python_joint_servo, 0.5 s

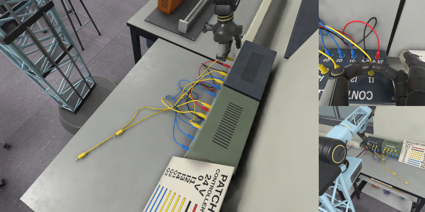R joints 4 75 33 78 -84 35 -7, 901 188 126, 37 -6 -93, 17 99 0, 0, tips 0 -11 159, 30 95 176, 0 7 161, -30 94 176. Torso joints 851. Camera 811 -469 712, -15 44 -89, 93 37 3
arm.servo_j([0.078, 1.308, 0.572, 1.360, -1.469, 0.607, -0.118])
arm.gripper.move(0.000)
arm.move_thumb(0.000, -0.011, 0.159)
arm.move_index(0.030, 0.095, 0.176)
arm.move_middle(0.000, 0.007, 0.161)
arm.move_ring(-0.030, 0.094, 0.176)
torso.move(0.851)

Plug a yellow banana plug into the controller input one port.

arm.servo_j([0.080, 1.325, 0.582, 1.318, -1.443, 0.615, -0.165])
arm.move_thumb(0.000, 0.004, 0.148)
arm.move_middle(0.000, -0.016, 0.145)
